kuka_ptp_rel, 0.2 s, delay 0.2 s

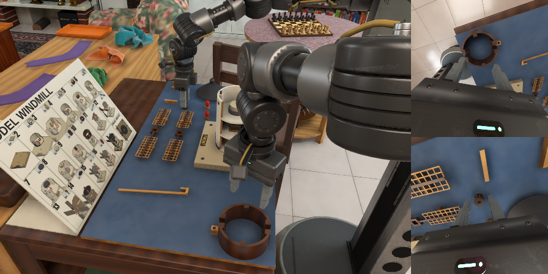R joints 88 2 -131 39 -60 29 -44, 675 -192 43, 0 0 -100, 0 -100 0, 40. L joints 113 52 -122 128 -71 3 -137, 414 344 164, 0 0 -100, 87 -49 0, 62. Torso joints 757. Base. Camera 432 808 661, 13 -78 -61, -99 -17 1

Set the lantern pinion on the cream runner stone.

R: PTP_REL {A1 -0.43, A2 -0.40, A3 -0.51, A4 -0.92, A5 0.29, A6 0.52, A7 -0.10}
L: PTP_REL {A1 -0.03, A2 -0.06, A3 0.00, A4 -0.09, A5 0.01, A6 0.03, A7 -0.03}
